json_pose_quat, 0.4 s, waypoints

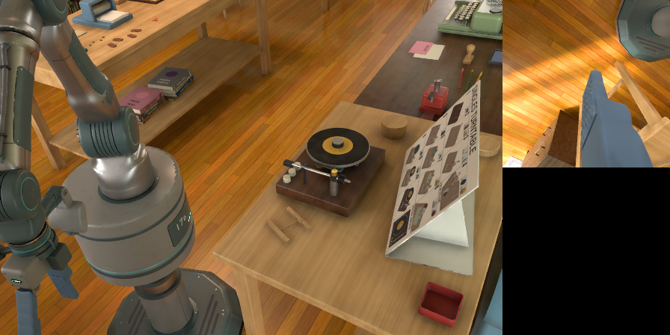R 157 -442 220, 0 0 -100, 0 100 0, 90. Base. Camera 662 -810 876, -24 73 -63, 97 23 -10
{"arm": {"position": [0.157, -0.442, 0.220], "rotation": [0.001, 0.000, -1.000, -0.001], "gripper": 0.090}, "base": [0.000, 0.000, 0.000]}

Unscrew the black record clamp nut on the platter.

{"arm": {"position": [0.198, -0.381, 0.216], "rotation": [-0.003, -0.110, -0.994, -0.008], "gripper": 0.050}}
